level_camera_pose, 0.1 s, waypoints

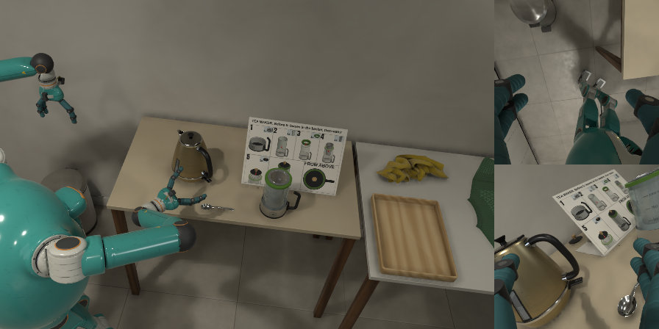R -122 1304 1123, 70 0 71, 66 38 -65, 126, tips 0 -74 146, 12 70 147, -12 70 148. L -638 1136 1289, 0 100 0, 96 0 -29, 111, tips 0 64 145, 12 -63 146, -12 -63 146. Base. Camera 1469, 5 72 69, 100 -7 0
R470826531570500571566538435126t500500500i500500500m500500500 L340784572500600500596500471111t500500500i500500500m500500500 B500500500

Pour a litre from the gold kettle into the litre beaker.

R470827533570500572566538435119t500511500i500493499m500494499 Li500499500
